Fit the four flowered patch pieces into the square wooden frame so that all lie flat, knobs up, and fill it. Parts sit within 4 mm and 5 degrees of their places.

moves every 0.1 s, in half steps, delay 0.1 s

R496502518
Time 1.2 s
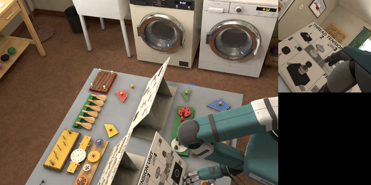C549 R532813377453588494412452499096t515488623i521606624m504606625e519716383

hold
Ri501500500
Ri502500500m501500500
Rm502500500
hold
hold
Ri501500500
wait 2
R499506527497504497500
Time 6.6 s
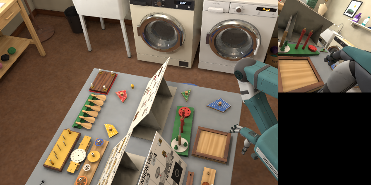C549 R589817432469593516468473591096t515488623i524605624m506606625e578714447

R451500577480534508500
R450508587480536508500
R450512587479534508500
R450516589479534508500
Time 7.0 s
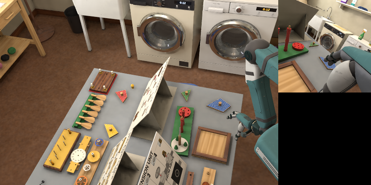C549 R587817453465593510493487599096t515488623i524605624m506606625e587697454

R449518591480532508500
R451520591482530509500
R451520591483530507500
R451524591481530506500
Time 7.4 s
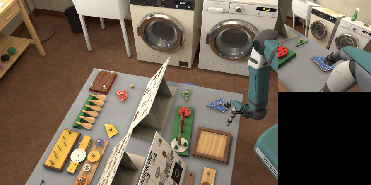C549 R586821476458591504515503599096t515488623i524605624m506606625e594688456

R452526594483530507500t500501500m500499500
R454526594484528505500
R456528595484528505500
R457532593484528505500
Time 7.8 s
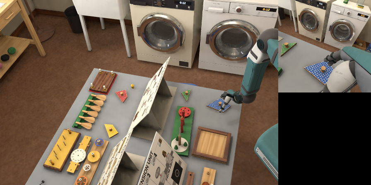C549 R583827499451587500534519592096t515489623i524605624m506605625e599689458

R458532587486526504500
R461530567489522503500
R463526542494516500500
R465516516
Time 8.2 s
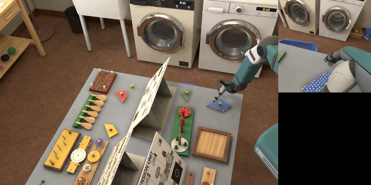C549 R582833518446584498546532583096t515489623i524605624m506605625e601699459

hold
hold
hold
R463502490
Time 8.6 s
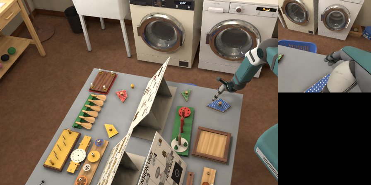C549 R582835520446584498547532582096t515489623i524605624m506605625e602702459

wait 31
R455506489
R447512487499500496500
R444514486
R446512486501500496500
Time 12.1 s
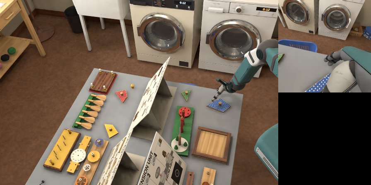C549 R581836519446584498547532582096t515489623i524605624m506605625e601703459

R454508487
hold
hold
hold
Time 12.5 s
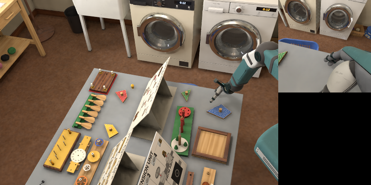C549 R578837519446584497546533583096t515489623i524605624m506605625e600705458

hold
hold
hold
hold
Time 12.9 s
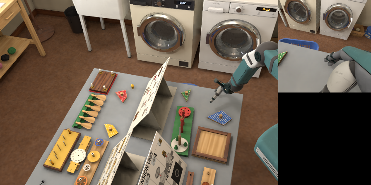C549 R578837519446584497546533583096t515489623i524605624m506605625e600705458

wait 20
R470490471
R478482451
R488486427
R495494408501504496500
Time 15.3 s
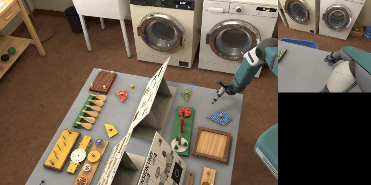C549 R581835514446584497546532583096t515489623i524605624m506605625e600701459

R495500399501506496500
R495506401
R492512403499506496500
R490512408
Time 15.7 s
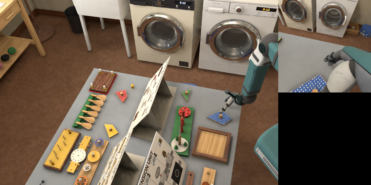C549 R589835495446584499548532582096t515489623i524605624m506605625e602696459

R483512425
R475512443501504496500
R465510465
hold
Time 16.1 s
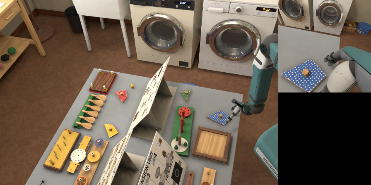C549 R595837482446584500549532581096t515489623i524605624m506605625e604697460

hold
hold
hold
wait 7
R451518488
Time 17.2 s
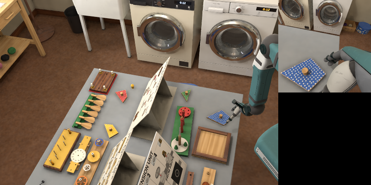C549 R595837482446584500549532581096t515489623i524605624m506605625e604698460

R447534489501500496500
R449538487
R454532487
R453520482499500496500
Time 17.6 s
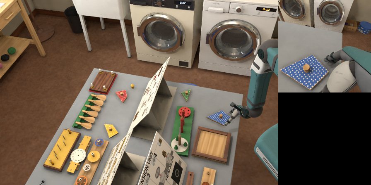C549 R593843482446584499548532582096t515489623i524605624m506605625e603703459

R446508478501498496500
R440502465501496496500
R436502451501494496500
R430502445501492496500
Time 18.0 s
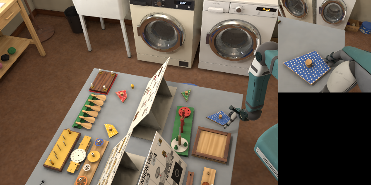C549 R591845478446584497545532583096t515489623i524605624m506605625e601706458

R424502443501490496500
R420502448501490496500
R425500454501492496500
R433484467501496496500
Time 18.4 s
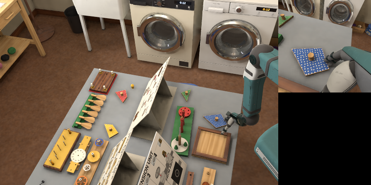C549 R584845470447584492538532587096t515489623i524605624m506605625e594706456

R437466481501498496500
R419462496501494496500
R392468507501490496500
R376480512501486496500
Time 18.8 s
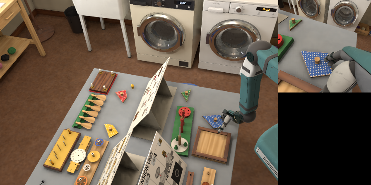C549 R577838471447584489533532589096t515489623i524605624m506605625e590700455

R370492512501486496500
R372500512501488496500
R379506509503490497500
R399510500503492497500
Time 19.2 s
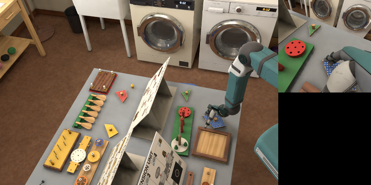C549 R558836478449584483523532592096t515489623i524605624m506605625e581697450

R418510494503496497500
R441508487
hold
hold
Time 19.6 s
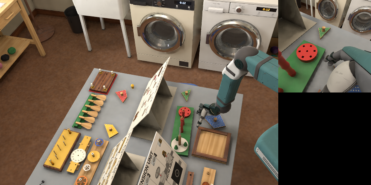C549 R550838481449584481519532593096t515489623i524605624m506605625e577700448

hold
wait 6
R471516472
R478530465503504497500
R475534468
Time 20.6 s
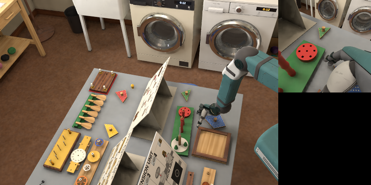C549 R551839480449584481519532593096t515489623i524605624m506605625e577701448

R468530475
R470520482501504496500
R478508491501506496500
R487502502503510497500
